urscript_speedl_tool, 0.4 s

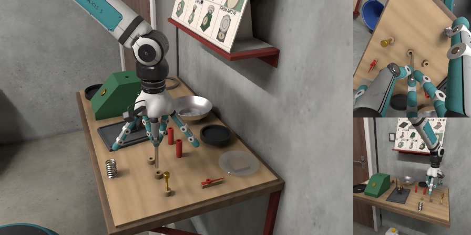R -60 471 702, 0 100 0, -5 0 100, 3, tips 0 -10 146, 102 -33 138, 6 8 147, -6 8 146, -103 -33 138. Base. Camera 604, -1 50 87, 100 1 0

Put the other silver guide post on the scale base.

speedl(in_tool([0.022, 0.188, -0.015, 0.00, 0.00, 0.00]), a=5)
rq_move(233)
set_thumb([0.000, 0.000, 0.000])
set_index([-0.015, 0.005, 0.008])
set_middle([0.000, 0.000, 0.000])
set_ring([0.000, 0.000, 0.000])
set_little([0.016, 0.003, 0.009])
set_base([0.000, 0.000, 0.000])
